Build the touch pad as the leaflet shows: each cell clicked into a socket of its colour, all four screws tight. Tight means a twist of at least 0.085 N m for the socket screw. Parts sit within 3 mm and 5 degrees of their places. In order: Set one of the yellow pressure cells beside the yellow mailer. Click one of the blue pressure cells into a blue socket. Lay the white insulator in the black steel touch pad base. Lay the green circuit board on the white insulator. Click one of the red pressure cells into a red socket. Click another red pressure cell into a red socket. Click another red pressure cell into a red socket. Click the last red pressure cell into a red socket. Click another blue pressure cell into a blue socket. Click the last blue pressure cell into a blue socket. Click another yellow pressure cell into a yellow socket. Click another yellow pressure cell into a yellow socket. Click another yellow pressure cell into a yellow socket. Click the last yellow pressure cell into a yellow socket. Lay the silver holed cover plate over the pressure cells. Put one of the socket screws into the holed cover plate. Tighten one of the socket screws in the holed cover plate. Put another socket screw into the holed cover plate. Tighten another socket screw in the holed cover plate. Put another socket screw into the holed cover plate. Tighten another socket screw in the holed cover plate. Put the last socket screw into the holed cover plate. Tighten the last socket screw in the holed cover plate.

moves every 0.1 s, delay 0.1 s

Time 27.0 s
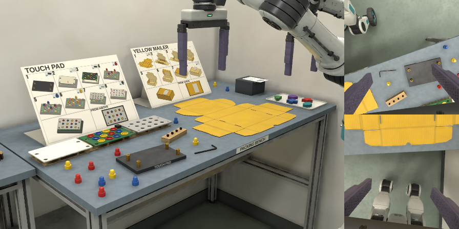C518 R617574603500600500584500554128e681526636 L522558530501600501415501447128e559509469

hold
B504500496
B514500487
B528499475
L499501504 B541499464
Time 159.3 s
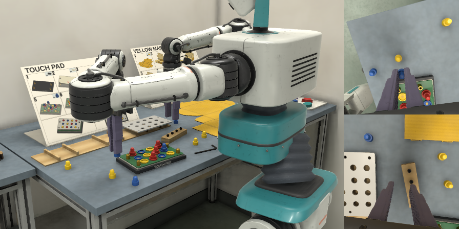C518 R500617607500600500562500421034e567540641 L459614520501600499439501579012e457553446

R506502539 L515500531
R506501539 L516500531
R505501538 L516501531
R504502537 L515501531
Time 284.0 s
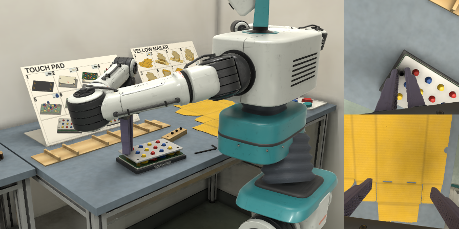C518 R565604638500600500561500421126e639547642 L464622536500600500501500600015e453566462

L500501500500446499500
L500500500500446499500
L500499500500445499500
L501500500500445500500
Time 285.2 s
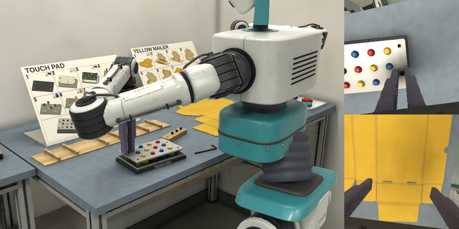C518 R565605638500600500561500421126e639546642 L466622535500600502431501428015e454570462

L500500500500456500500
L500499500500467500500
L500500500500482500500
hold
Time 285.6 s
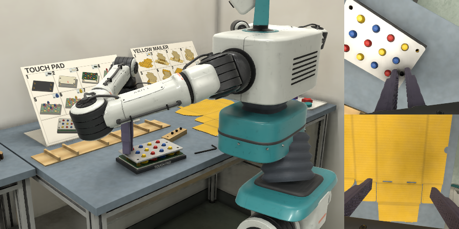C518 R565604638500600500561500421126e639547642 L466622536499600501484501401015e454571463

hold
L500500501500500500496
hold
hold
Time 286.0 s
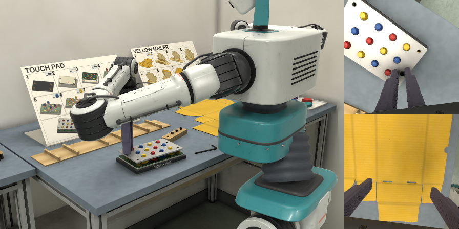C518 R565604638500600500561500421126e639547642 L466622536499600501485501401011e454571463

L500500500501500500497
hold
L500500501500501500497
L500500501500503499500
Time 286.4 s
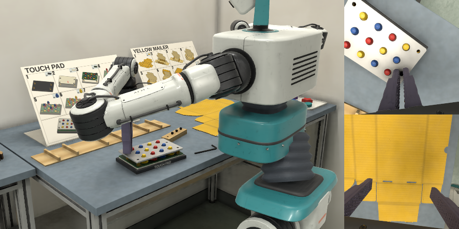C518 R565604638500600500561500421126e639547642 L466622536499600501485501401008e454571463

L500500501500513500500
L500501501501525500500
L500500501500539500500
L500500501500550500500
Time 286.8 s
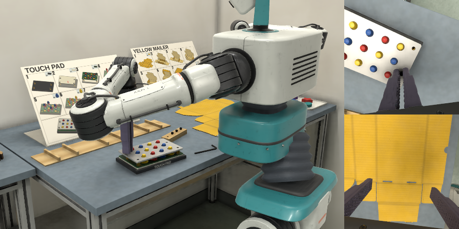C518 R565604638500600500561500421126e639547642 L466622535500600501451501413008e454570463

L500500501500554501500
L500500501501555501500
L500500501500555500500
L500500501500555500500e498494499
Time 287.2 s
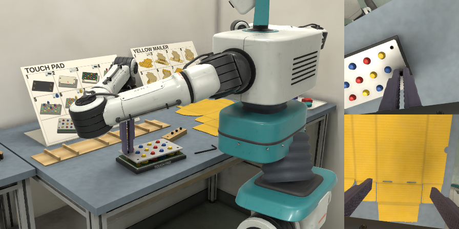C518 R565604638500600500561500421126e639547642 L465622535501600501403501477008e454569463

L500501501500555500500
L500501501501555501500
L500501500501555501500
L500500500500555501500
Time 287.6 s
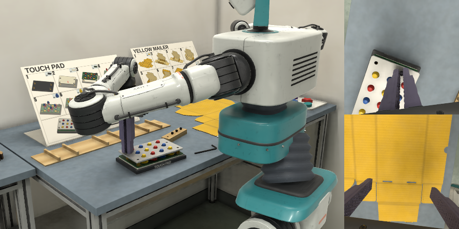C518 R565604638500600500561500421126e639547642 L464622535501600501418500557008e453567462

L500500500500554501500
L500500500500554500500
L500500501500555500500e499494500
L500500501500555501500
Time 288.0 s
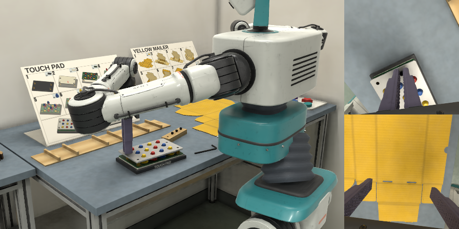C518 R565604638500600500561500421126e639547642 L464622536500600500486500599008e453566462

L500500501500554501500
L500500500500554500500
L500500501500555500500
L500500501500553501500
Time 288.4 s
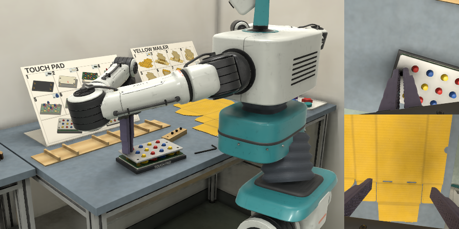C518 R565605638500600500561500421126e639547642 L464622537499600500564501577008e453565462

L500500501501544500500
L500500501501533500507
L500500501500518500500
L500500501500506500500
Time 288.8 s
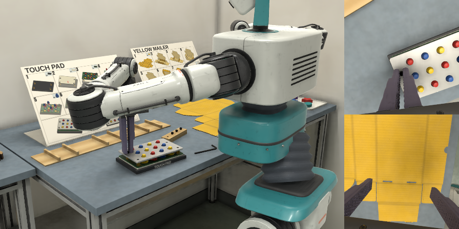C518 R565604638500600500561500421126e639547642 L464622537499600500593501537008e453564462

hold
hold
hold
hold
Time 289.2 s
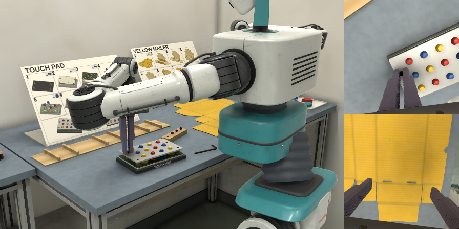C518 R565604638500600500561500421126e639547642 L465622537499600500593501536015e453564462

hold
L500501499500497500500
L500501499500487500500
L500500500500474500500
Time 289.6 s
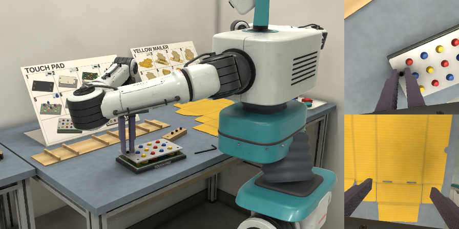C518 R565605638500600500561500421126e639547642 L464622537499600500590501544015e453565462

L500500500500461500500e500499500
L500500500500451500500
L500500500500446500500
L501500500500445499500
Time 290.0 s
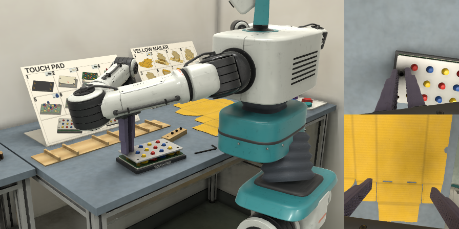C518 R565605638500600500561500421126e639547642 L464622536499600500541501591015e453565462

L500499500501446499500
L500500500500446500500
L500500500500445500500e500500501
L500500500500445500500
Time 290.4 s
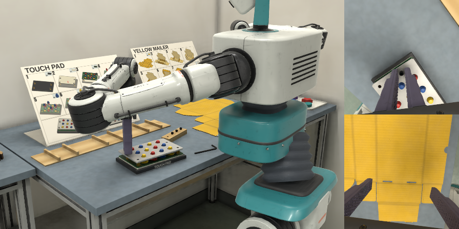C518 R565604638500600500561500421126e639547642 L464622536500600500471500596015e453567462

L500500500500446499500
L500500500500446499500
L500500500500445499500
L500500500500445500500
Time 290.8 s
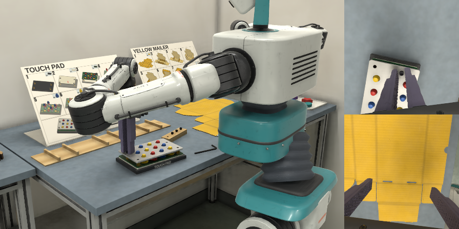C518 R565605638500600500561500421126e639546642 L464622535501600501410500543015e453567462

L500500500500446500500
L500500500500446499500e500501500
L500500499500445499500
L499500499500445499500
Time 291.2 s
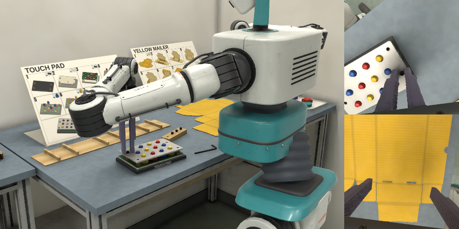C518 R565605638500600500561500421126e639547642 L465622535500600501412501453015e454569462

L500501500500446499500
L500500501500447500500
L501500500500456500500
L501500500500467500500
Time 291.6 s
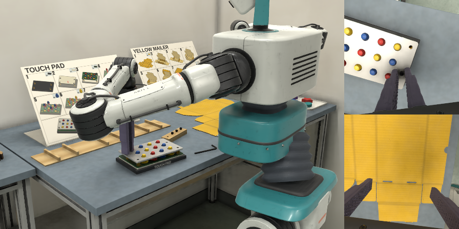C518 R565605638500600500561500421126e639547642 L466622535500600502469501405015e454571463

L500500500500482500500
hold
L500500500
L500500500500500500500
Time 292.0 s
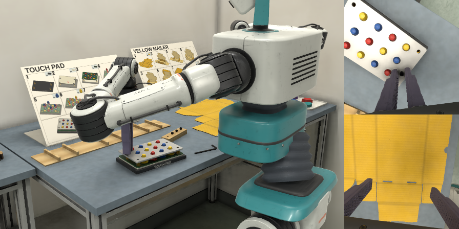C518 R565605638500600500561500421126e639547642 L466622536499600501485501401015e454572463

hold
L500500500500500500496
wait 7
L500500500500500500497
hold
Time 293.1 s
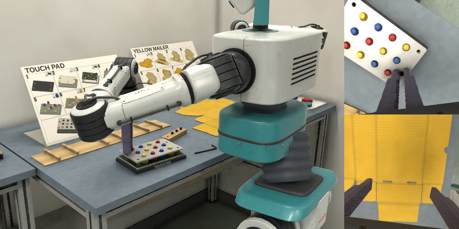C518 R565604638500600500561500421126e639547642 L466622536499600501485501401008e454572463

L500500500500500500497
hold
L500500500500502500500
L500500500500513500500
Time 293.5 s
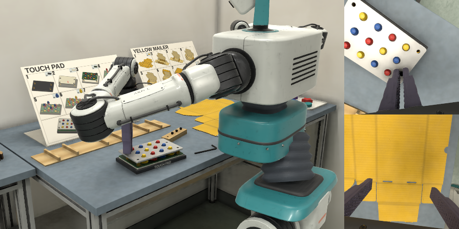C518 R565605638500600500561500421126e639547642 L466622536499600501485501401008e454572463

L500500501500526500500e499495499
L500500501500539500500
L500500501500549500500
L500500500500554500500
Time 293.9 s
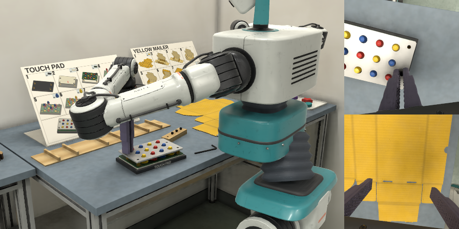C518 R565604638500600500561500421126e639546642 L466622535500600501434501425008e454570463

L500500500500555500500
L500500500500554501500
L500500501500554501500
L500500501500555500500
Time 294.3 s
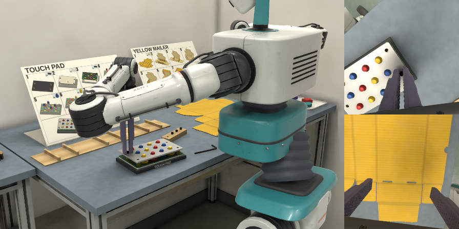C518 R565605638500600500561500421126e639546642 L465622535500600501400500498008e454569462

L500500501500555500500
L500500501500554500500
L500500501500554501500e498494499
L500500501501555501500
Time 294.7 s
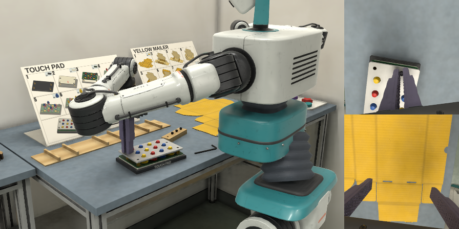C518 R565605638500600500561500421126e639547642 L464622535500600500431501572008e453567462

L500500501501555500500
L500500501500555500500
L500500501500555501500
L500500501500554501500
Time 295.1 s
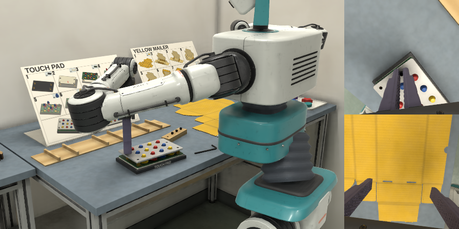C518 R565604638500600500561500421126e639547642 L464622536500600499497501600008e453566462

L500500501501554500500
L500501501501555500500
L500501501500553501500e499495499
L500501501500544501500
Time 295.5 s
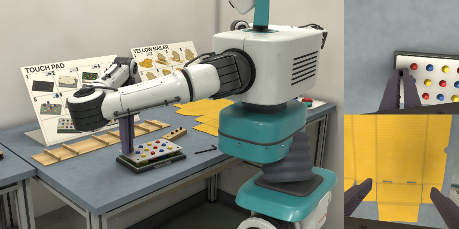C518 R565604638500600500561500421126e639547642 L464622537499600500571500570008e453565462

L500500501500533500507
L500500501500518500500
hold
hold
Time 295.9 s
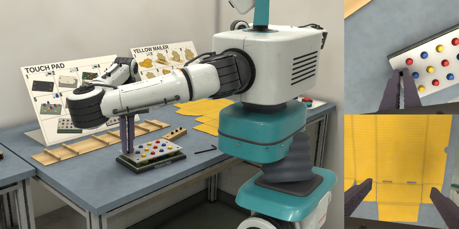C518 R565605638500600500561500421126e639547642 L464622537499600500593501536008e453564462

hold
hold
L500500499500498500500
L500500499500487499500
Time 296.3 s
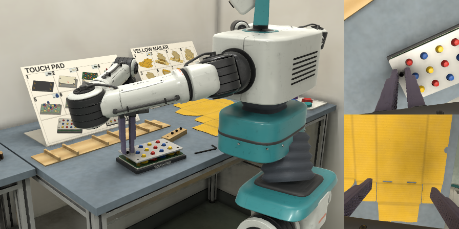C518 R565605638500600500561500421126e639547642 L464622537499600500593501537015e453564462

L500500500501474499500
L500500500500461500500
L500500499500451500500
L500500500500446500500
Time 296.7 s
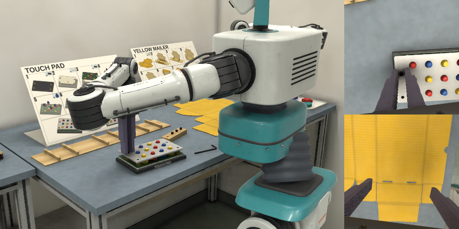C518 R565605638500600500561500421126e639547642 L464622537499600500559500581015e453565462

L500500500500445499500
L500500500500446499500e500500500
L501500500500446500500
L501500500500445500500
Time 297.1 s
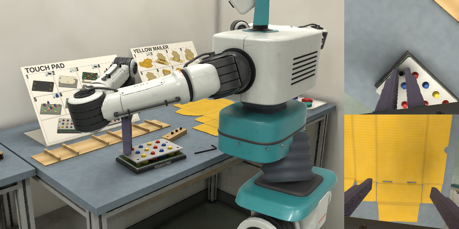C518 R565604638500600500561500421126e639547642 L464622536500600500491500600015e453566462

L500501500500445499500
L499500500500445499500
L500500500500446500500
L501500500500446500500
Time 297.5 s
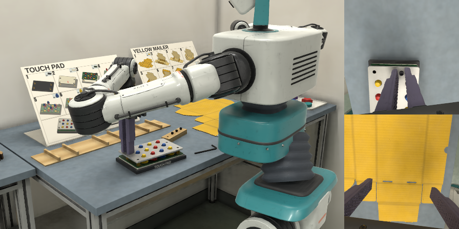C518 R565605638500600500561500421126e639547642 L464622535500600501414500552015e454568462

L500500499500445499500e500500500
L500500499500445499500
L500500500500446499500
L500500500500446499500
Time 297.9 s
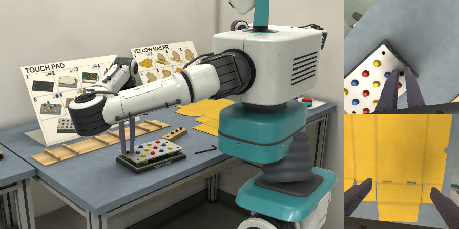C518 R565605638500600500561500421126e639547642 L465622535501600501402501482015e454568462

L500500500500445500500
L500500500500445500500
L500500500500447499500
L500501500500456499500
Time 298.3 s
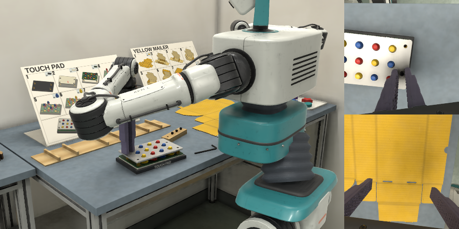C518 R565604638500600500561500421126e639547642 L466622535500600502455501411015e454571462

L500500500500467500500e500499500
L500499500500482500500
hold
hold
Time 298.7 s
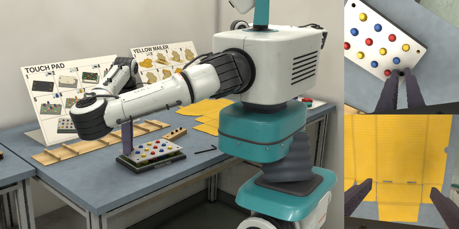C518 R565605638500600500561500421126e639547642 L466622536500600502485501401015e454571463

hold
L500500500500500500496
hold
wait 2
L500500500500500500497
